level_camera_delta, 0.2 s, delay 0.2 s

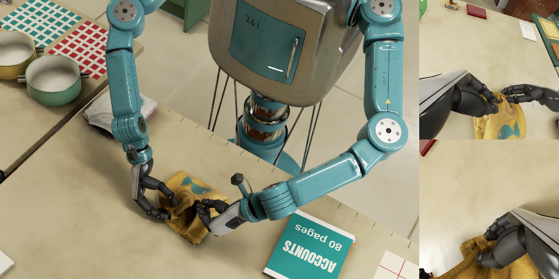R 25 1339 881, 82 32 -48, -46 86 -22, 31, tips 15 24 125, 21 70 126, 4 70 125. L 106 1267 846, -45 47 76, 42 -64 65, 0, tips 14 -41 125, 22 -54 126, 2 -49 125. Base. Camera 2166, 7 77 64, 100 -9 0

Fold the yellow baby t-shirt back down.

R503504502500500500484t500508500i500491500m500492500 L500500500t505465483i496523489m503510494
